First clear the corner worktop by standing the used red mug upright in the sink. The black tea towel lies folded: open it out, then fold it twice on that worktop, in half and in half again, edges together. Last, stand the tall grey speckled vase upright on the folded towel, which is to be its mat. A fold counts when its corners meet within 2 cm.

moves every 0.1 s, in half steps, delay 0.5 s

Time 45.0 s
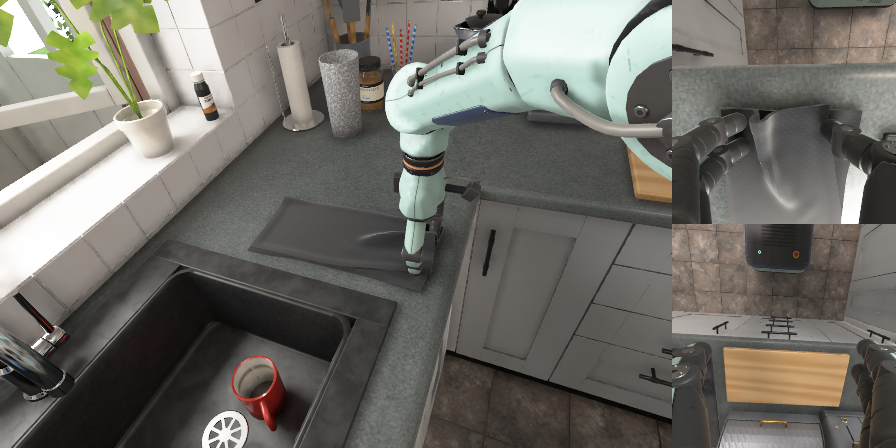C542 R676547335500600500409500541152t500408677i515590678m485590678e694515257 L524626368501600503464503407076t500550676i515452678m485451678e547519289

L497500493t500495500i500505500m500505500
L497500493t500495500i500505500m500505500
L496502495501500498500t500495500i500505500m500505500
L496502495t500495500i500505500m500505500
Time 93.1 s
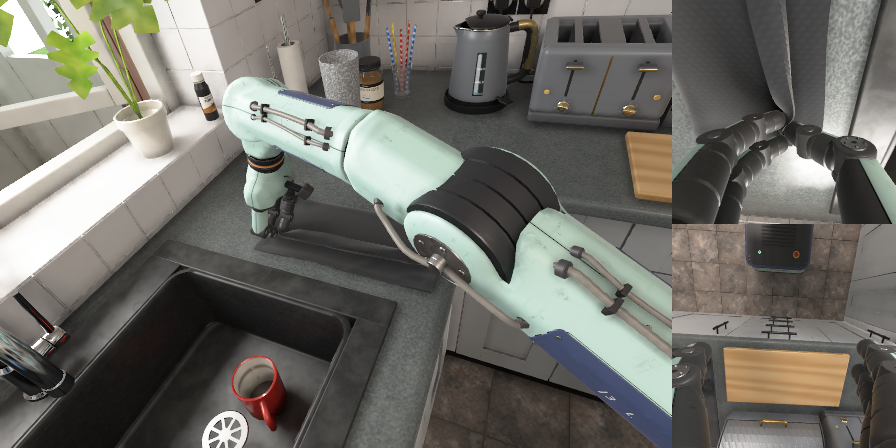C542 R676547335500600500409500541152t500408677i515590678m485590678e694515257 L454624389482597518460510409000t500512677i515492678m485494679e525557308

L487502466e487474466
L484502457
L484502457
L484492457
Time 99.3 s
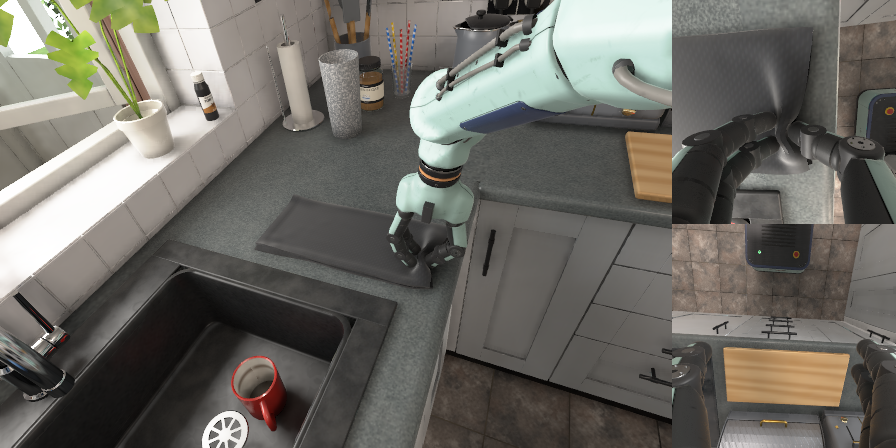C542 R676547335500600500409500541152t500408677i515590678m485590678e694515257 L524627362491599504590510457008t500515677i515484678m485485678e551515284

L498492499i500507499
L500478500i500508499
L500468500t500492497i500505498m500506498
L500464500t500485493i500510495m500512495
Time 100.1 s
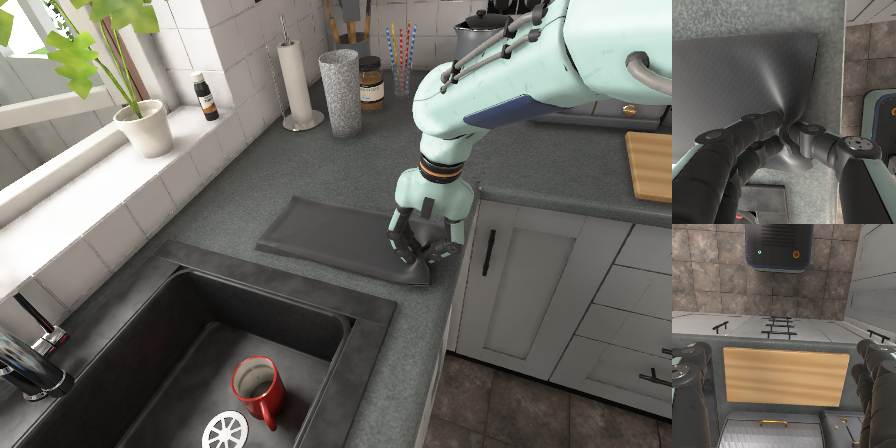C542 R676547335500600500409500541152t500408677i515590678m485590678e694515257 L523623363487599506589514458004t500516678i515490680m485489679e552513282

hold
L484484506
L464466516498498499500
L445448525498498496500
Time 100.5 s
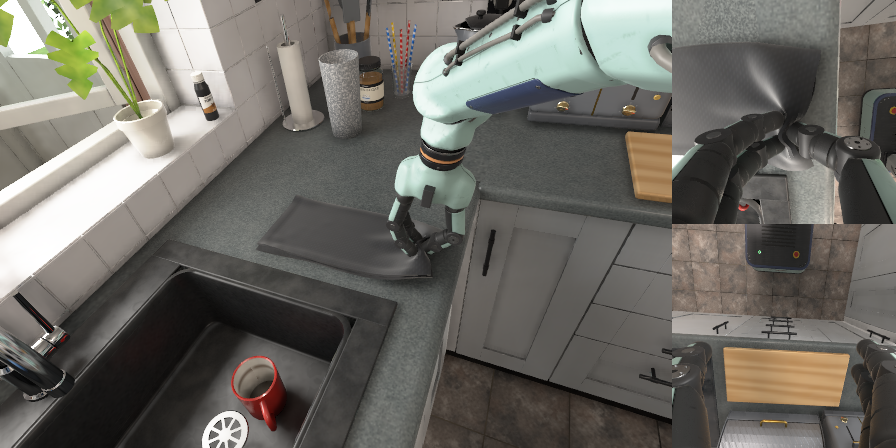C542 R676547335500600500409500541152t500408677i515590678m485590678e694515257 L523619363487599506589514458001t500514677i515491679m485491679e553512281

L433442531
L422446537499500494500
L413456539
L410472539500500497500
L413486539500500497500
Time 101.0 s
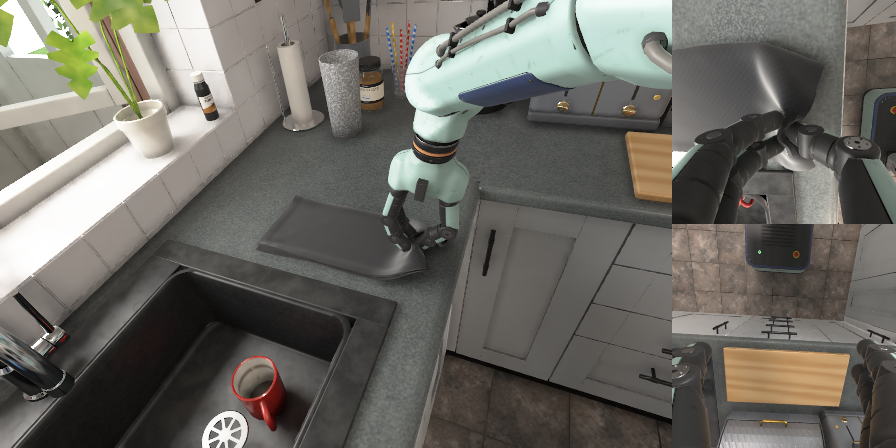C542 R676547335500600500409500541152t500408677i515590678m485590678e694515257 L518614365488599505590513458001t500514677i515491679m485491679e552514283

L417498537
L420510536503500500500
L421520535504500501500
L420536536508500503500
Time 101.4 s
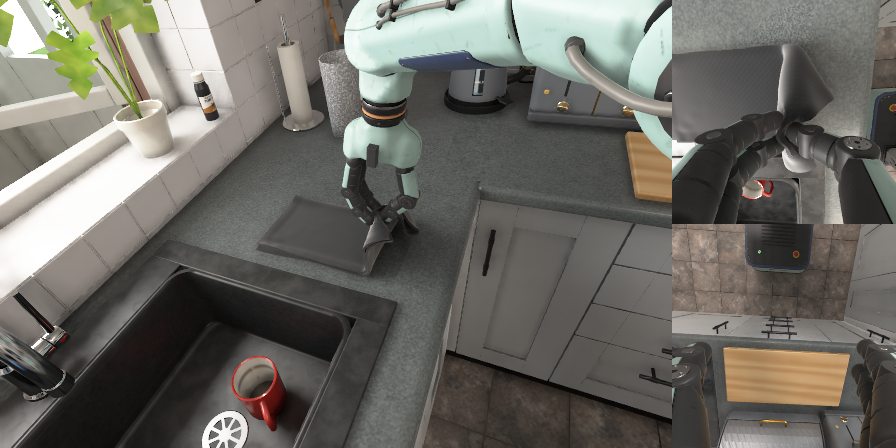C542 R676547335500600500409500541152t500408677i515590678m485590678e694515257 L501604373491600504590510458001t500514677i515491678m485491679e546522293

L420552536510500507500
L425564533511500508500
L436566528511500508500
L448556522511500508500
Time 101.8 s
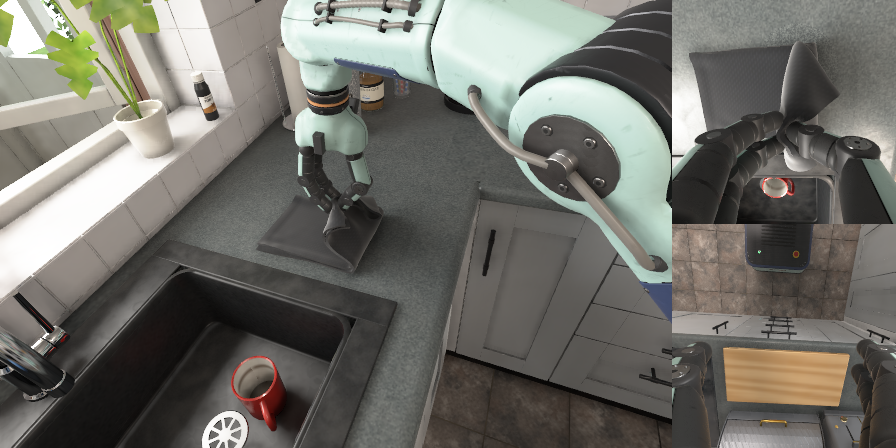C542 R676547335500600500409500541152t500408677i515590678m485590678e694515257 L484604381493600505590508458001t500514677i515491678m485491679e538538305

L463540518510500507500
L481520509
hold
hold
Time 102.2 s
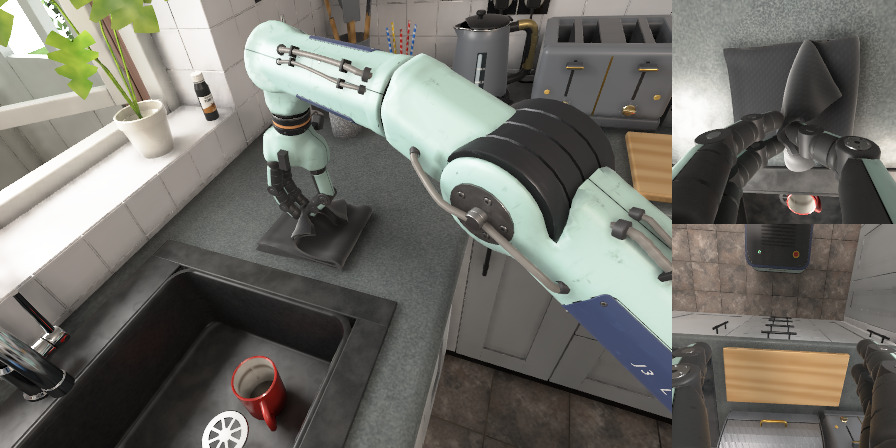C542 R676547335500600500409500541152t500408677i515590678m485590678e694515257 L469615388490599510590513459000t500514677i515491678m485491679e530554312

hold
L500498500
L500496500t500484492i500511494m500511494
L500494500t500501497i500494498m500495498
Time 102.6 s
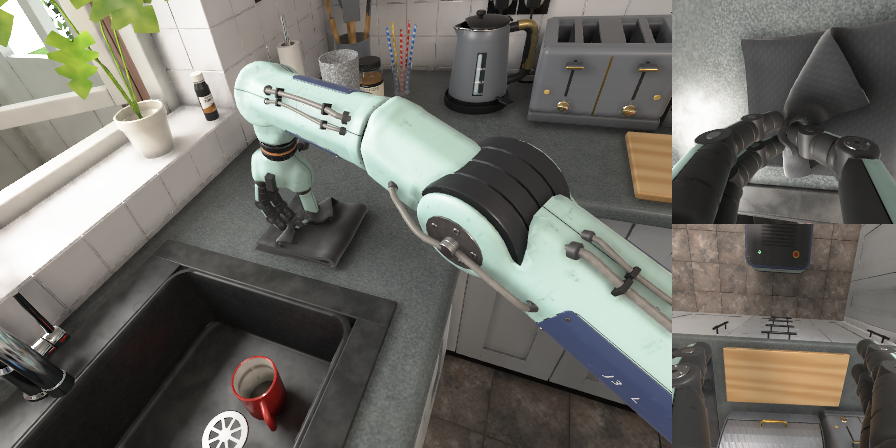C542 R676547335500600500409500541152t500408677i515590678m485590678e694515257 L462622391487598515590518460000t500514677i515491679m485491679e528557312

L500492500t500517499i500480499m500480499
L504472501500500503500t500521500i500477500m500478500
L513450499500502503500t500519501i500481501m500481501
L536442498497514500500t500508500i500491500m500491500
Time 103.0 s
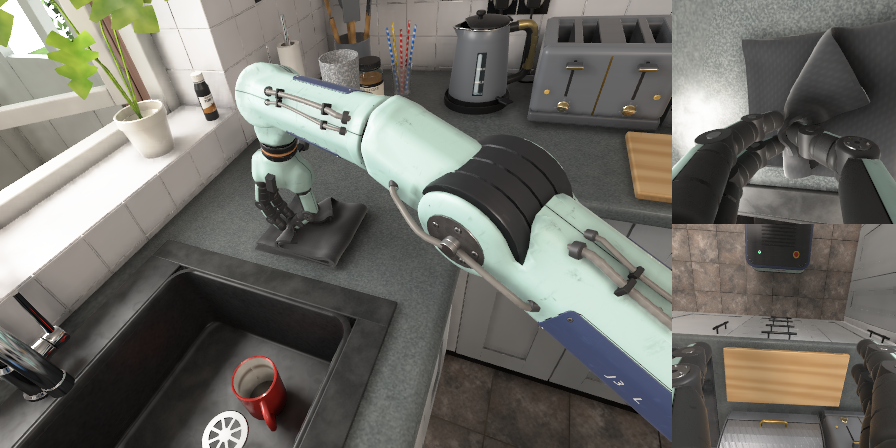C542 R676547335500600500409500541152t500408677i515590678m485590678e694515257 L462622391487598515590519460000t500514677i515491679m485491679e528557312

L556454498492528497500t500502500i500498500m500498500
L564472499488534496500t500499500
L564486499486534495500
L554492497488530496500e508488503
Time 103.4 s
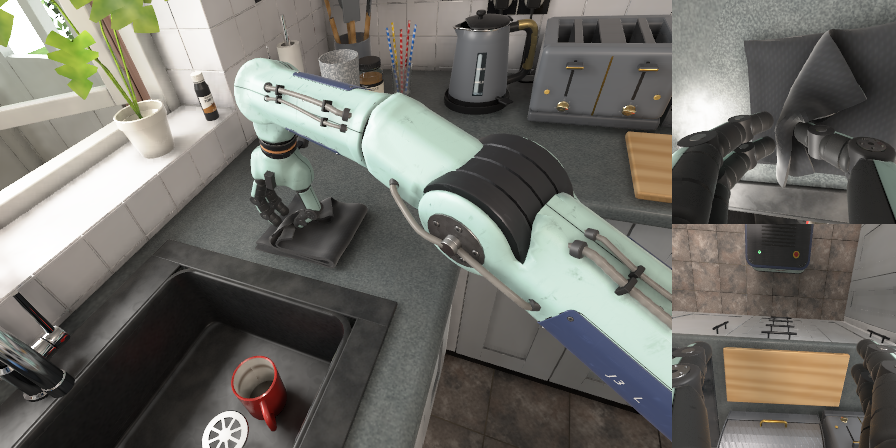C542 R676547335500600500409500541152t500408677i515590678m485590678e694515257 L463618391486598516589520460037t500531676i515472678m485472678e530554311

L541494497491524496500
L521496498495512497500
L510500500
hold
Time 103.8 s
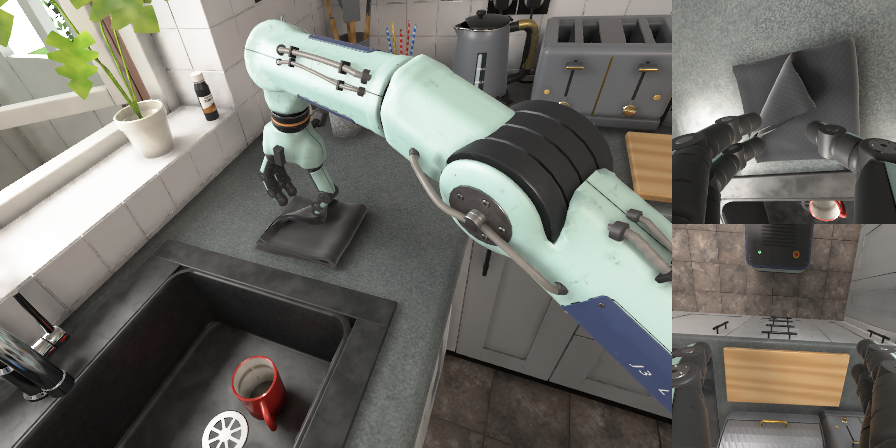C542 R676547335500600500409500541152t500408677i515590678m485590678e694515257 L474610390490599513580516442046t500535676i515467678m485467678e534547311

hold
hold
L497500505504508505500t500504500i500496500m500496500
L493502510507516510500t500507500i500493500m500492500
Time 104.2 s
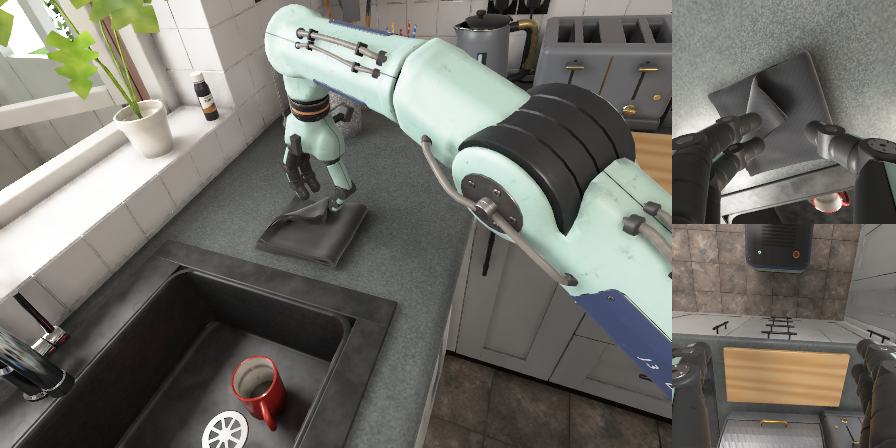C542 R676547335500600500409500541152t500408677i515590678m485590678e694515257 L481609390493599509571511431045t500534676i515467678m485467678e535546310

L493504510511522513500t500510500i500490500m500490500
L493510513512524514500t500511500i500489500m500489500
L493524513511522513500t500511500i500488500m500489500
L495538514507518507500t500511500i500488500m500488500
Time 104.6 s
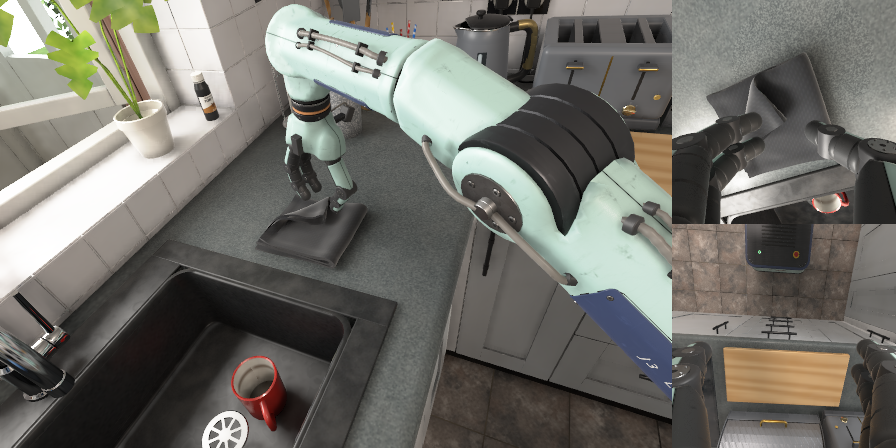C542 R676547335500600500409500541152t500408677i515590678m485590678e694515257 L481609390492599509570512430046t500535676i515466678m485466678e535545310

L491544516505510503500t500511500i500488500m500488500
L487540522507504505500t500511500i500489500m500488500
L478520534511500508500t500511500i500489500m500489500
L471500543516500512500t500511500i500490500m500490500
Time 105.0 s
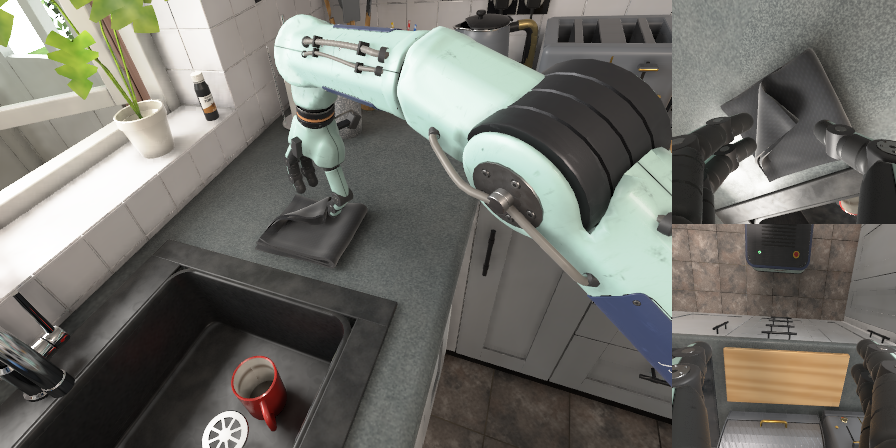C542 R676547335500600500409500541152t500408677i515590678m485590678e694515257 L479612393486597518556523421072t500548676i515454678m485454678e535539305

L468488548520500514500i500493500
L470490550521500515500t500505500
L470488550521500515500
L469488547520500517500
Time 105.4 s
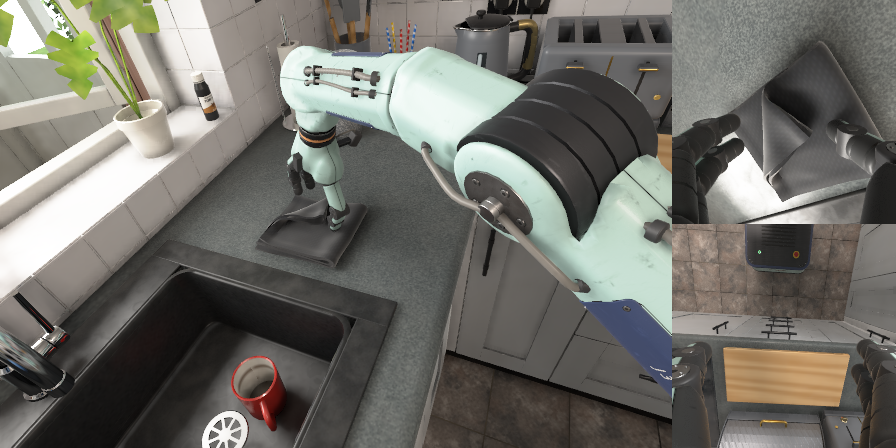C542 R676547335500600500409500541152t500408677i515590678m485590678e694515257 L476619398483596524552529419100t500562677i515440678m485439678e534542306

L469488547523500516500
L472490546524500517500
L470490545524500517500t500499500
L470488545523500516500
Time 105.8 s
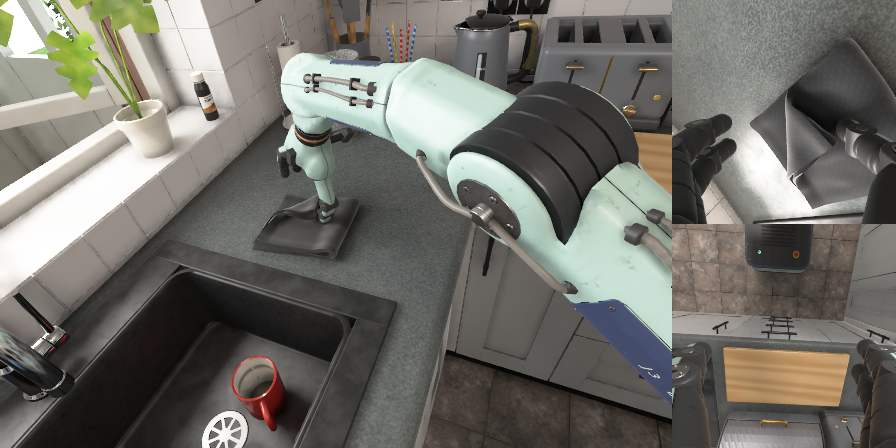C542 R676547335500600500409500541152t500408677i515590678m485590678e694515257 L470617409474589536548545424115t500571676i515433678m485433678e533545308

L471482543523500516500t500499500
L476470540523500516500t500499500
L487440525519498511500
L499414512515494503500
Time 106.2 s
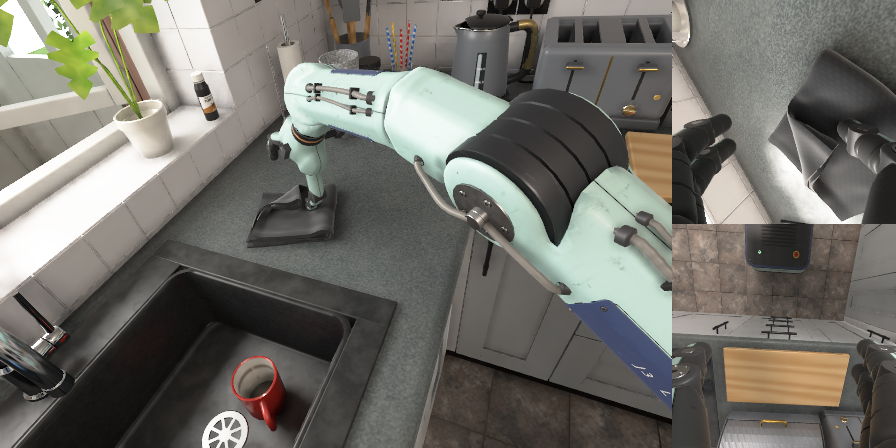C542 R676547335500600500409500541152t500408677i515590678m485590678e694515257 L463614419464579549542561433115t500571676i515433678m485433678e533547309

L510418507514490490500
L517448507516486482500
L516476509516484477500
L517486507516482477500
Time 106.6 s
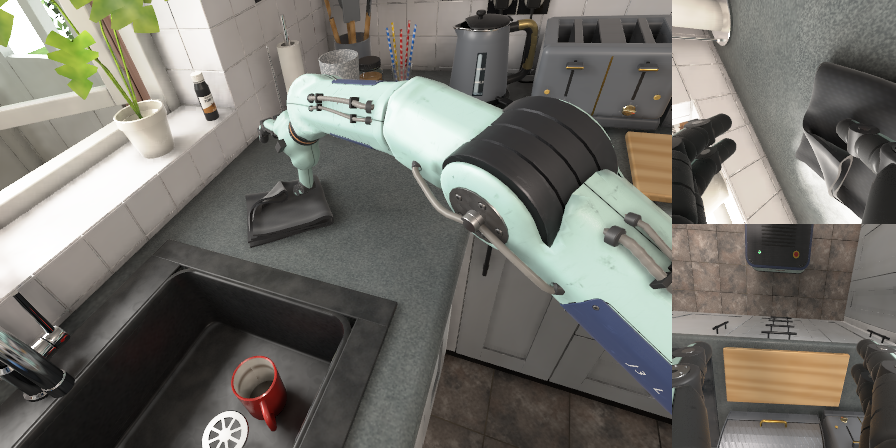C542 R676547335500600500409500541152t500408677i515590678m485590678e694515257 L458607427457568560536574443114t500570676i515433678m485433678e533547310

L521490505515482476500
L522496503515482476500
L521500505515484476500
L521500505515484476500
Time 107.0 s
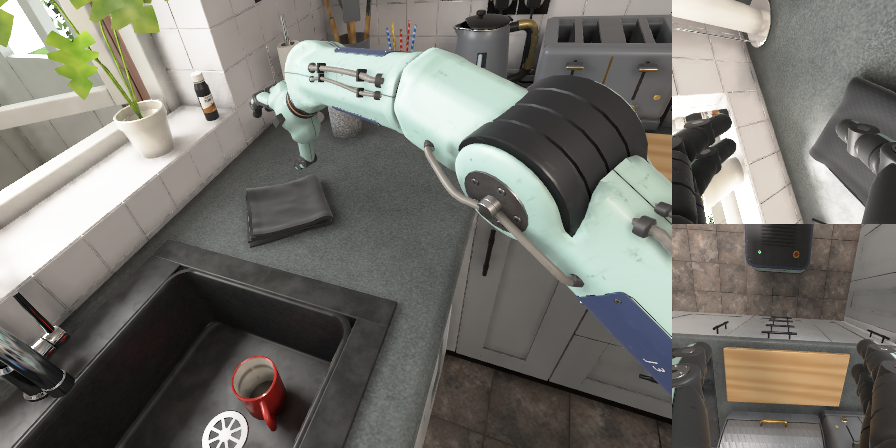C542 R676547335500600500409500541152t500408677i515590678m485590678e694515257 L461595429458565563549575455114t500569676i515433678m485433678e535544308

L522500503515482476500
L525500503515482476500
L525502503515484476500
L525504503516484477500
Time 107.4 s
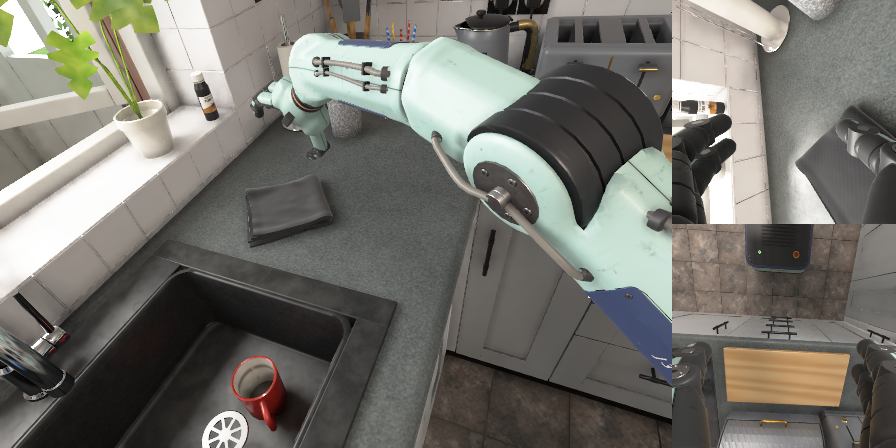C542 R676547335500600500409500541152t500408677i515590678m485590678e694515257 L465594430461566565566569470114t500569676i515433678m485433678e537542308

L528504503516482477500
L529504504515482476500
L529504504515484476500
L529508504515484476500
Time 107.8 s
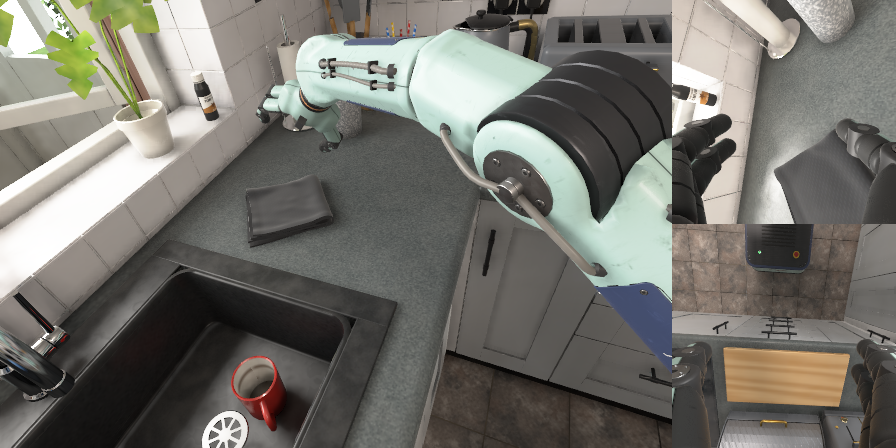C542 R676547335500600500409500541152t500408677i515590678m485590678e694515257 L470594431464565567580558487114t500569676i515433678m485433678e538539307

L529506504516484477500
L533506506516484477500
L536508508518484478500
L536510511518484478500
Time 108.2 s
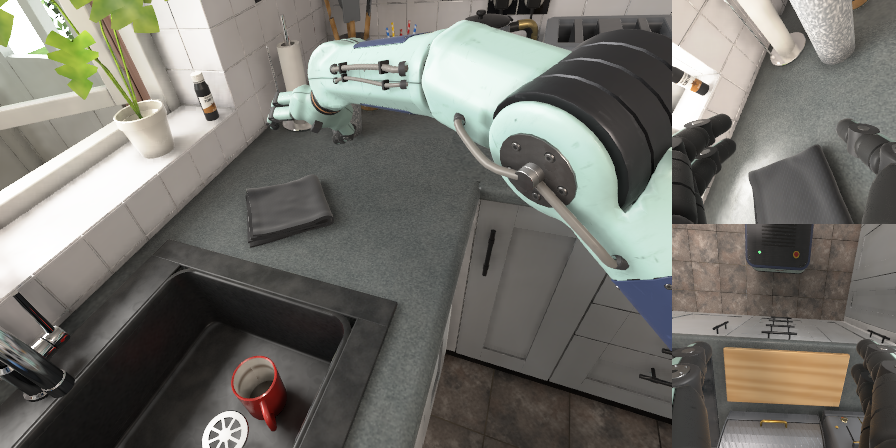C542 R676547335500600500409500541152t500408677i515590678m485590678e694515257 L476595431467563570590543503114t500569676i515433678m485433678e540536306

L541508515521486481500
L542508517523486482500
L544510524526488484500
L543510529530490489500
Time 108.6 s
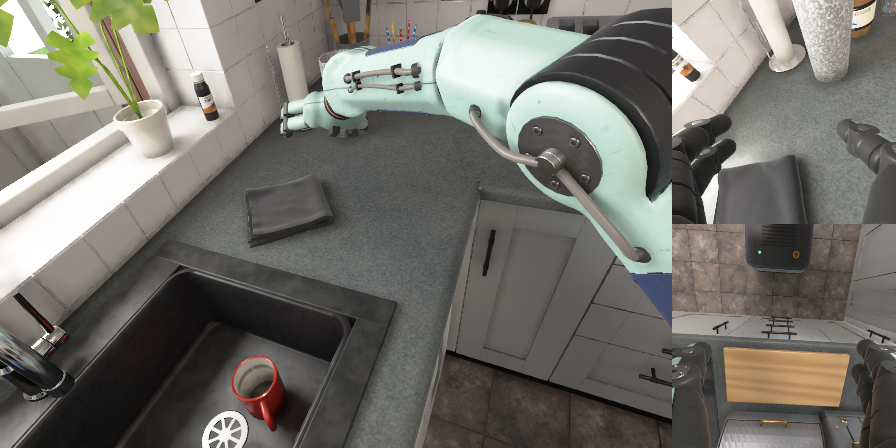C542 R676547335500600500409500541152t500408677i515590678m485590678e694515257 L483597433468560574595527519114t500569676i515433678m485433678e543533305

L543510533531492495500
L542508537532494500500e525512530
L537506541533496506500e523522536
L534506542533500509500e514530539
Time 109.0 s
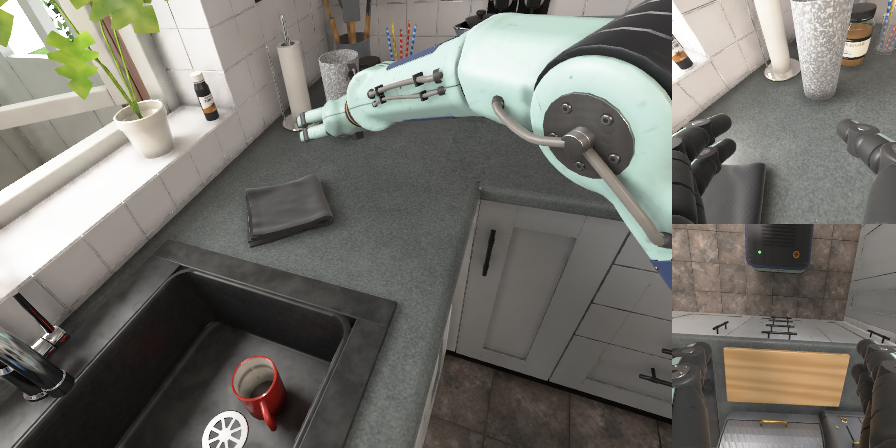C542 R676547335500600500409500541152t500408677i515590678m485590678e694515257 L491598437468552580594509532114t500569676i515433678m485433678e547531305

L529504543532500513500e506538539
L526504546532500513500
L524506556531500512500
L515506565528500513500
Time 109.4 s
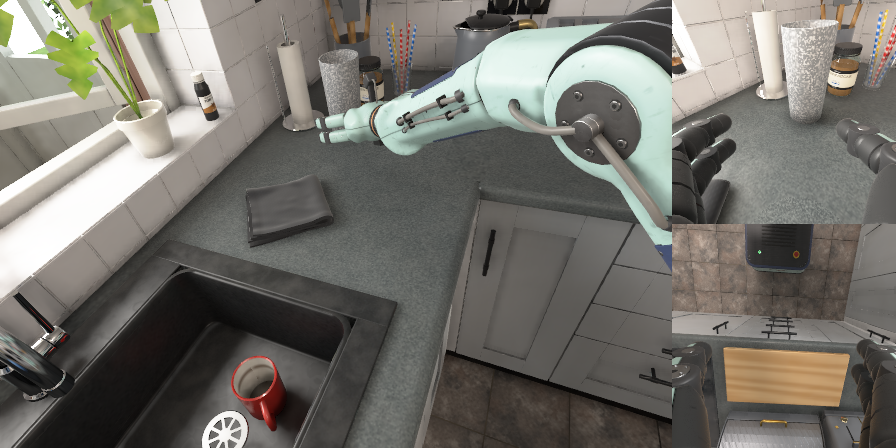C542 R676547335500600500409500541152t500408677i515590678m485590678e694515257 L500599445465533588593500537114t500569676i515433678m485433678e551533311

L498504565519500508500
L486502554
L488498531
hold
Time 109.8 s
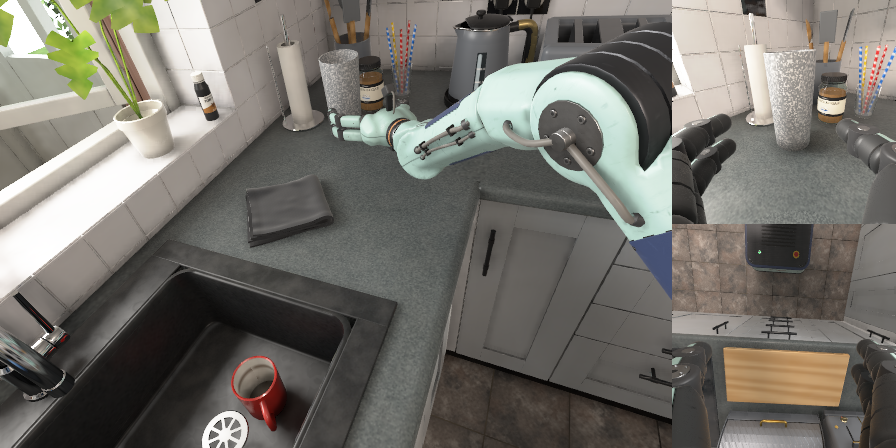C542 R676547335500600500409500541152t500408677i515590678m485590678e694515257 L506600455464510593593499537114t500569676i515433678m485433678e552543320

hold
hold
hold
L508494479t500503500i500496500m500496500
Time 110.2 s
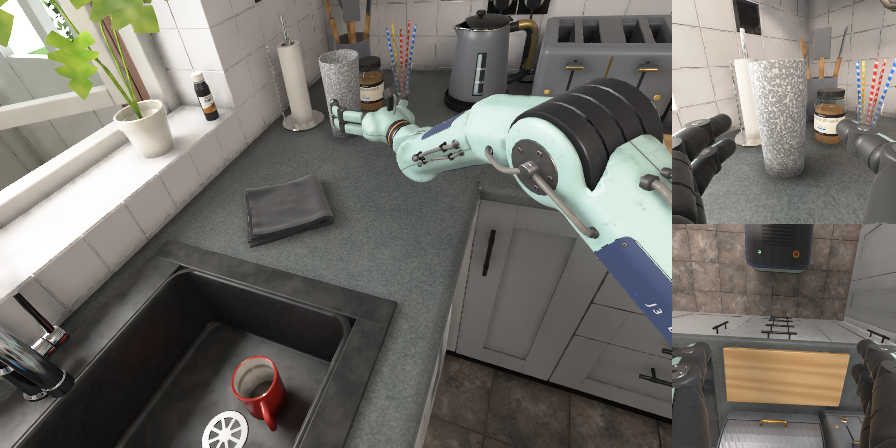C542 R676547335500600500409500541152t500408677i515590678m485590678e694515257 L505600466463501593593499537114t500569676i515433678m485433678e553555327

L517490453t500507500i500493500m500493500
L516488423496500499500t500510500i500490500m500490500
L504494409488502496500t500511500i500489500m500489500
L474502410479506492500t500507501i500489500m500489500
L447512423471508489500t500509501i500489500m500489500
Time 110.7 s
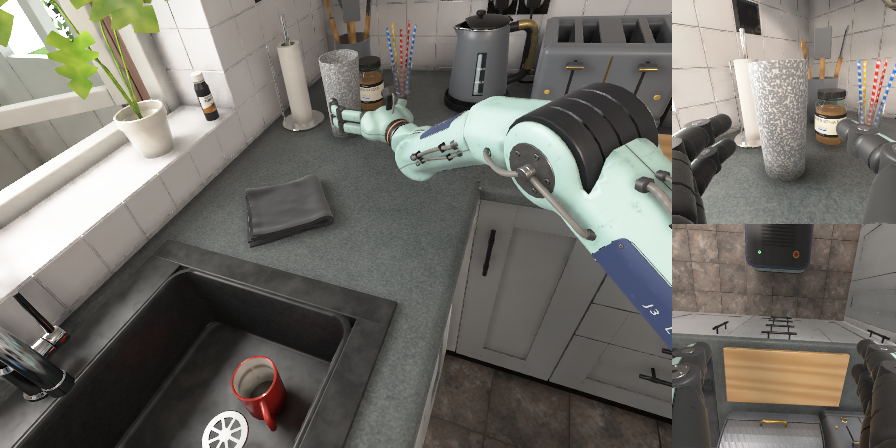C542 R676547336500600500409500541152t500408677i515590678m485590678e694515257 L505600464463501593593500537115t500570676i515432678m485432678e552553326

L435516439468508490500t500508501i500491500m500491500
L439516451470508491500t500507500
L447512460474506491500t500503499
L458510470480504493500t500501499
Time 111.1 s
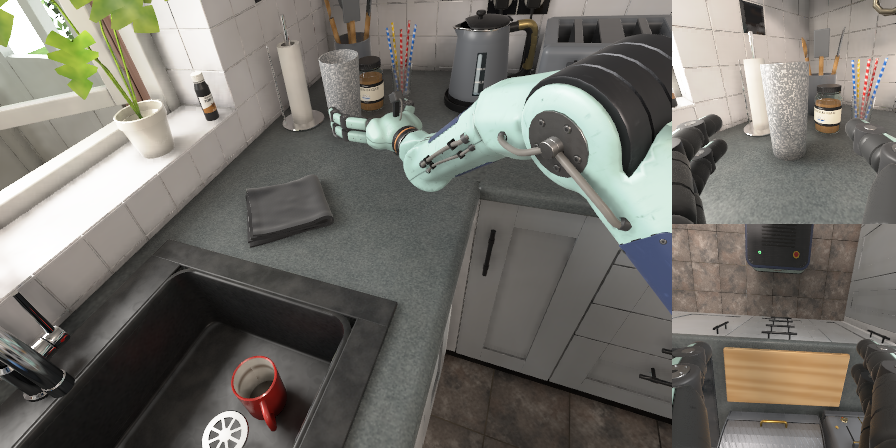C542 R676547335500600500409500541152t500408677i515590678m485590678e694515257 L505599447465509593594500535142t500583677i515418678m485418678e550538315

L469508478486504495500
L474506481488504496500
L475506480488504496500
L477506481488504496500
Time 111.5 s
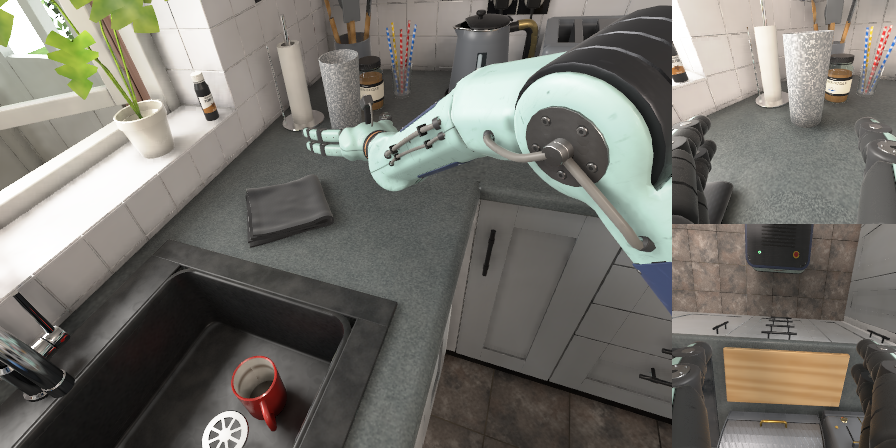C542 R676547335500600500409500541152t500408677i515590678m485590678e694515257 L493603436471530591595500531152t500591677i515409678m485409678e543533305

L477508481488502496500
L480508486491502496500
L484504488492502497500
L484504488492502497500
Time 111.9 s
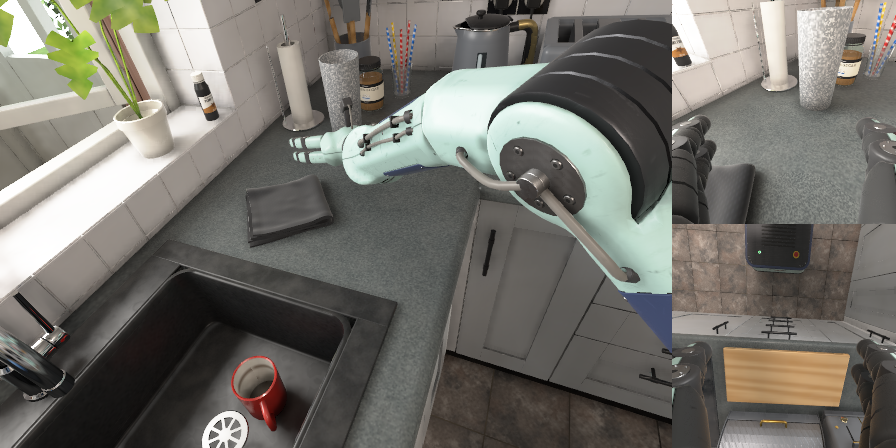C542 R676547335500600500409500541152t500408677i515590678m485590678e694515257 L487605432474539588596500528152t500592677i515409678m485409678e536534300

L485502490492502497500
L485502487494502498500e450538467
L484500488494502498500e458534473
L484502488494502498500e466530478
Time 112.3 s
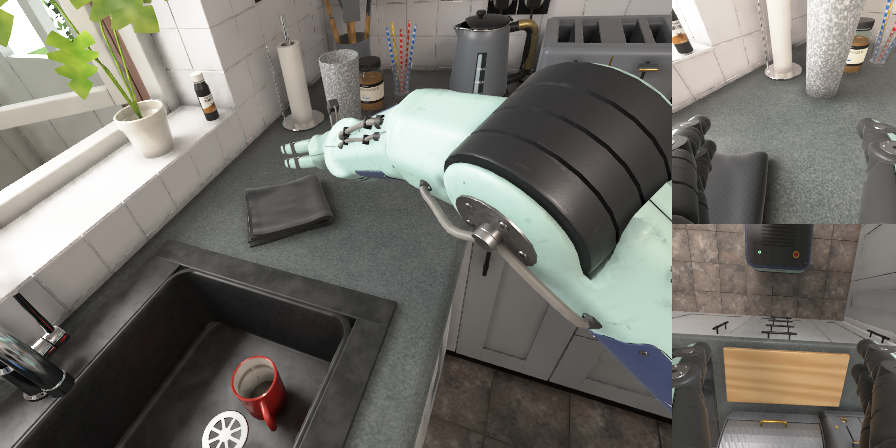C542 R676547335500600500409500541152t500408677i515590678m485590678e694515257 L483607429476546585596500527152t500592677i515409678m485409678e527538294

L487504491492504497500e474526484
L485504490492502497500e479524488
L482504487492502497500
L466508476486504495500
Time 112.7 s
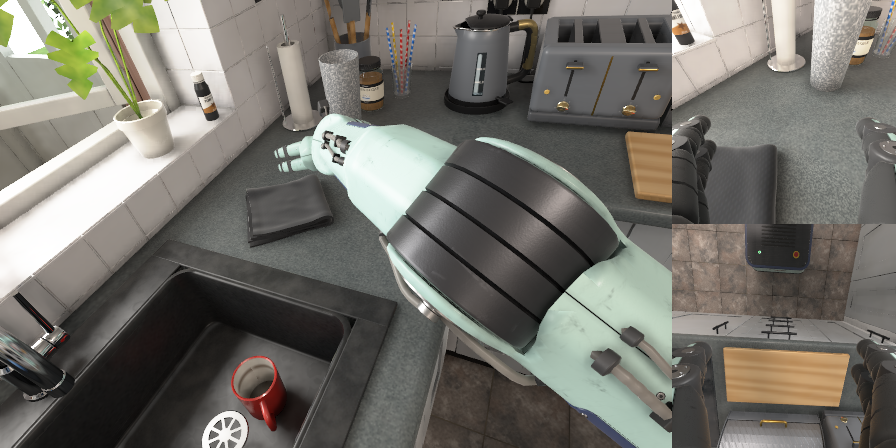C542 R676547335500600500409500541152t500408677i515590678m485590678e694515257 L479607426477551583597500526152t500592677i515409678m485409678e518544287

L451514465479506492500
L441516458474506491500
L441516458473506490500
L443514459473506490500
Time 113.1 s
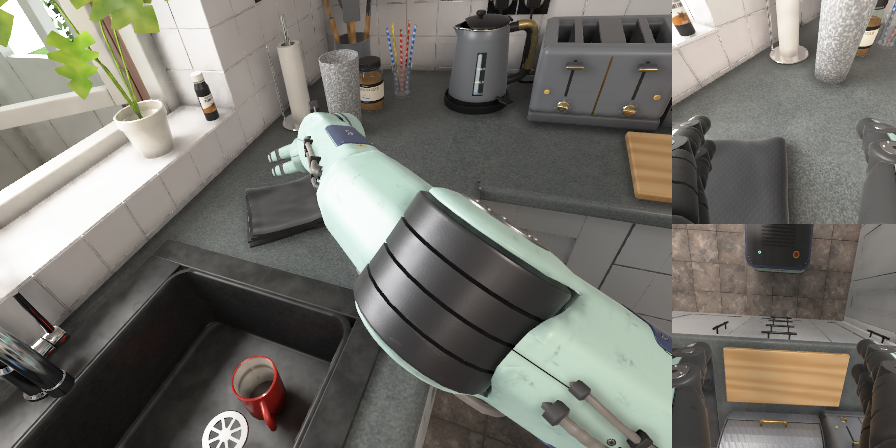C542 R676547335500600500409500541152t500408677i515590678m485590678e694515257 L475608424480556580597500525152t500592676i515409678m485409678e513549284

L450514464477506491500
L458512470480506493500
L474508481485504497500
L490502493493500500500
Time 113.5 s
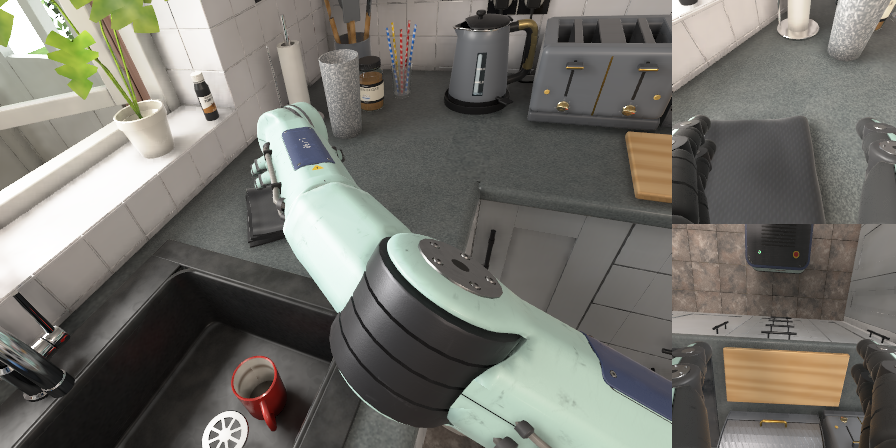C542 R676547335500600500409500541152t500408677i515590678m485590678e694515257 L464611416486570570598498521152t500592676i515409678m485409678e508558285

hold
hold
hold
L516494509505494503500t500497500i500503500m500503500
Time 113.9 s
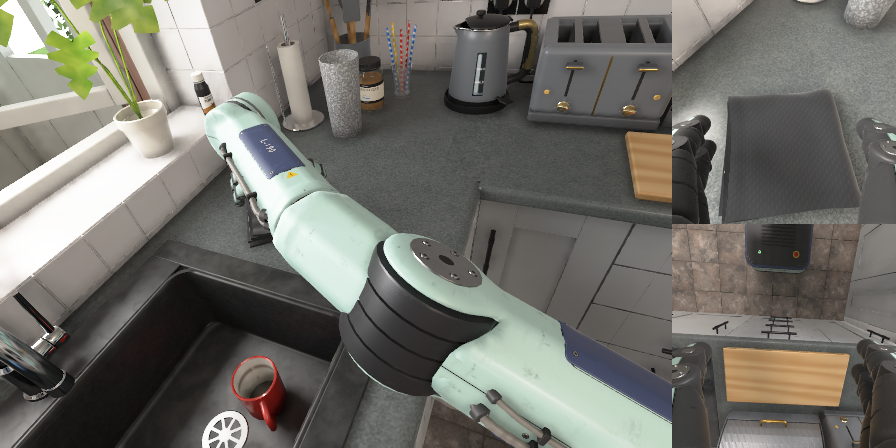C542 R676547335500600500409500541152t500408677i515590678m485590678e694515257 L455614409494580560598495517152t500592676i515409678m485409678e510565294

L530486517511490505500t500493500i500507500m500507500
L544480521516486509500t500490500i500509500m500509500
L550478526519484508500t500490500i500510499m500510499
L556478528520482510500t500491500i500510500m500510500e531424480
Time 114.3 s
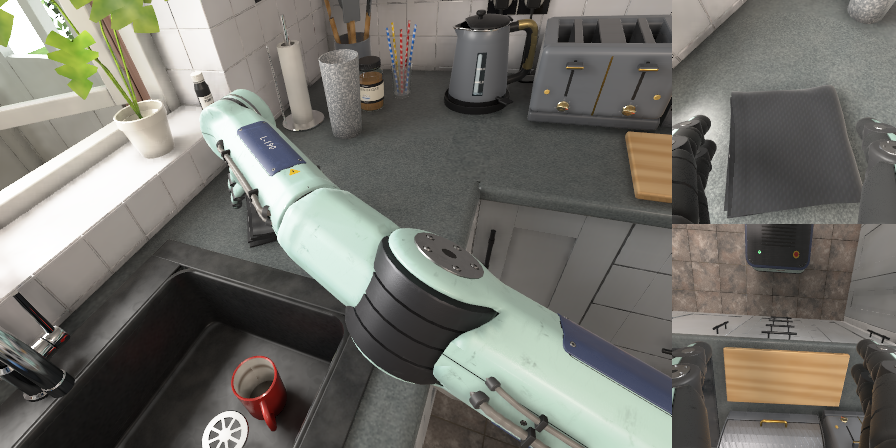C542 R676547335500600500409500541152t500408677i515590678m485590678e694515257 L455614409493580560598496518152t500592676i515409678m485409678e510565294

L550482526519484508500t500493500i500510500m500510500e546424498
L545482523517486507500t500494500i500504500m500504500e552432510
L539486521515488506500t500494500i500504500m500504500e552442517
L535486520513488507500t500502500i500501500m500501500e555448522
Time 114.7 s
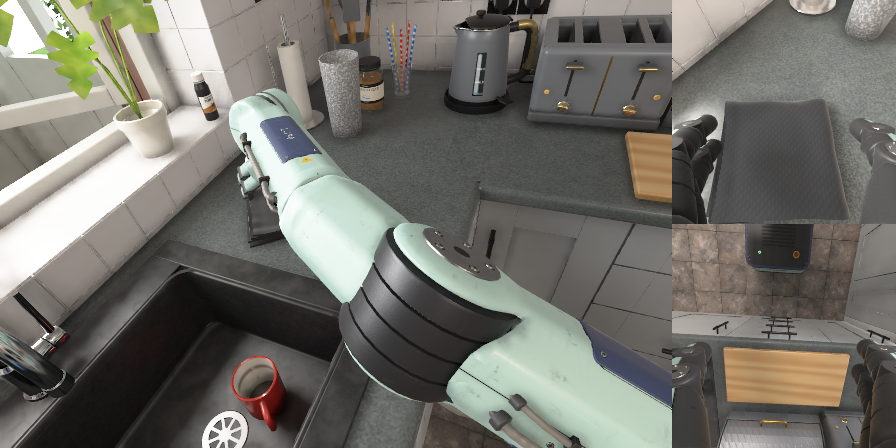C542 R676547335500600500409500541152t500408677i515590678m485590678e694515257 L463611414483573566596499527138t500581677i515420679m485420679e511555287

L526488516511492505500t500498501i500507500m500507500
L517492510t500502500i500502500m500501500
L507498505503498502500t500497500m500501500
L507500505503498502500t500493500i500504500m500504500
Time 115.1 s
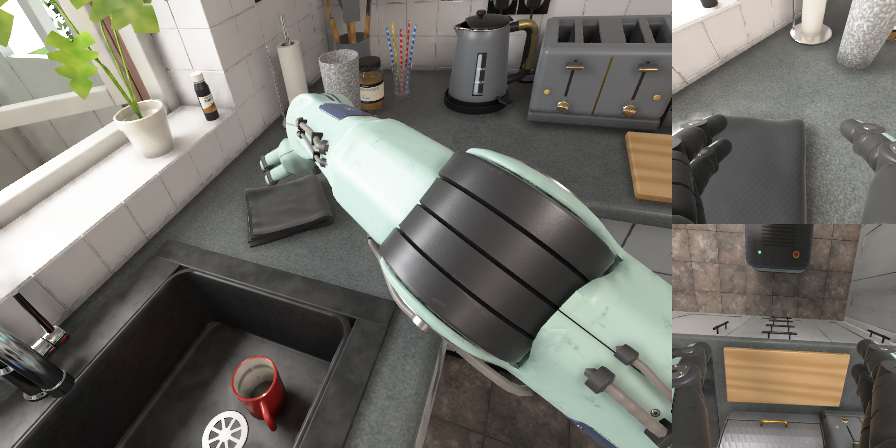C542 R676547335500600500409500541152t500408677i515590678m485590678e694515257 L472607419472563572593500537121t500572677i515428678m485429678e521540288

L510496507503498502500t500500499i500500499m500500499
L508496506503498502500t500499500i500501500m500501500
L507498505t500502499i500497500m500497500
L508500506502498501500i500498500m500498500
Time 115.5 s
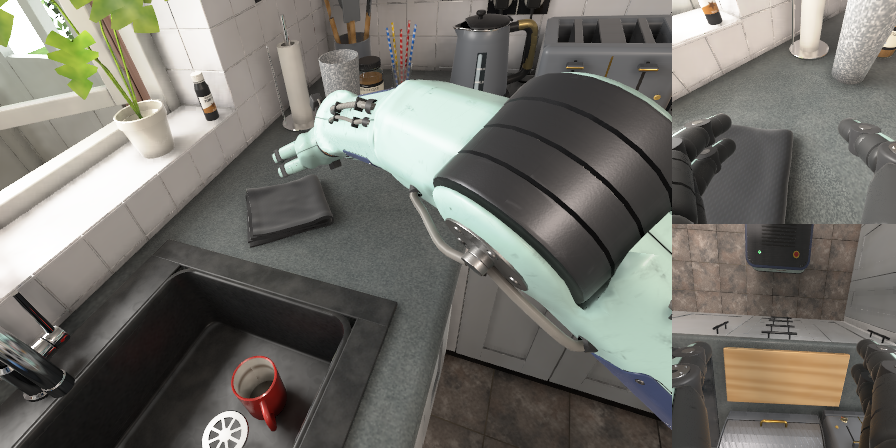C542 R676547335500600500409500541152t500408677i515590678m485590678e694515257 L476605421467559574591500540118t500572677i515432678m485432679e527535291

L508498506504498501500
L511494505
L509500504503498502500
L510508507
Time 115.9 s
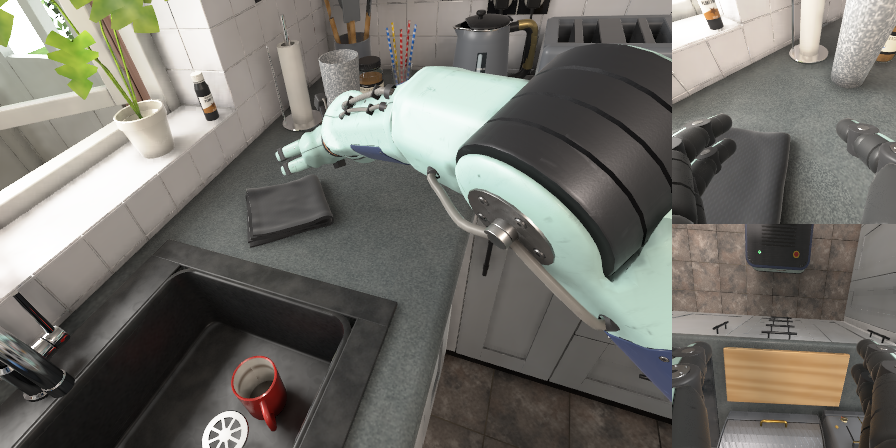C542 R676547335500600500409500541152t500408677i515590678m485590678e694515257 L478605422466556575591500541114t500570677i515433678m485433678e531533293

L510510510
L508502506502498501500
L503488502506498502500
L509484504506498502500
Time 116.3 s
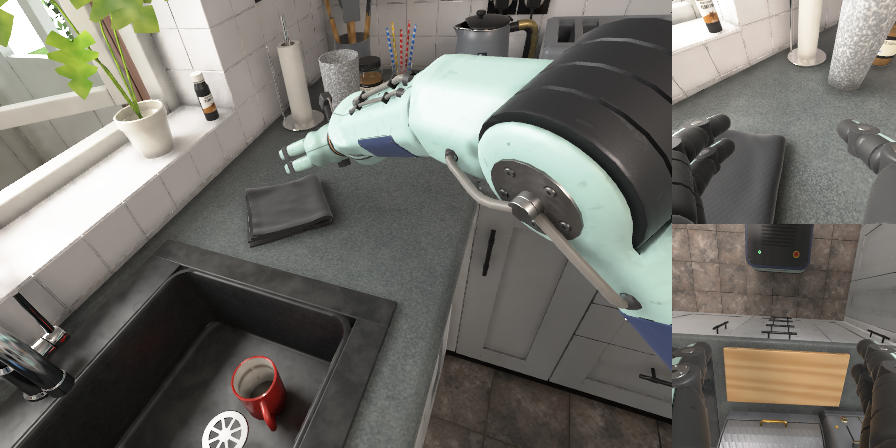C542 R676547335500600500409500541152t500408677i515590678m485590678e694515257 L479605423464554576591500542116t500570676i515432678m485432678e536531296

L509492504
L507500505502498501500
L504500505503498502500e537500524
L507494507505498503500e541500525
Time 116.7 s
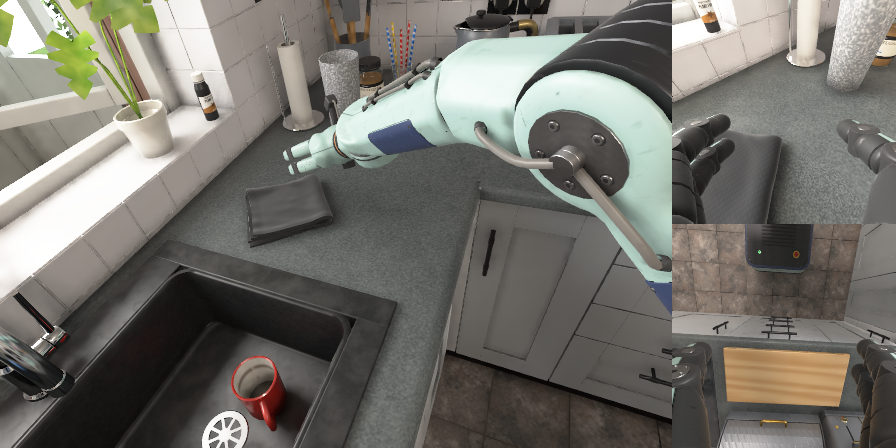C542 R676547335500600500409500541152t500408677i515590678m485590678e694515257 L481605425464553577590500543116t500570676i515432678m485431678e544529301

L512490511505498503500e545500527
L517492517509498504500e553504536
L526494526513498507500
L529494528514498508500
